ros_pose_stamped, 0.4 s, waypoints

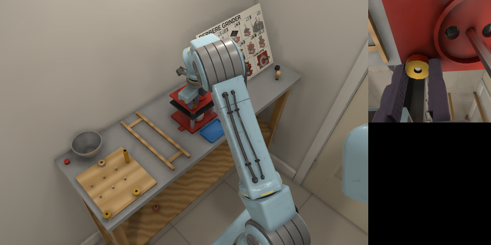R 561 -242 951, 0 0 -100, 14 -99 0, 25. Base. Camera 19 331 1705, 49 -46 -74, -69 -73 0
pose: {position: {x: 0.5609, y: -0.2421, z: 0.9505}, orientation: {x: 0.998, y: 0.068, z: -0.001, w: 0.001}}
gripper: {position: 0.0247}
base: {forward: 0.0000, left: 0.0000, turn_left: 0.000}

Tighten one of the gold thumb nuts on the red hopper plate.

pose: {position: {x: 0.5520, y: -0.2399, z: 0.9505}, orientation: {x: 0.944, y: -0.329, z: -0.001, w: 0.000}}
gripper: {position: 0.0000}
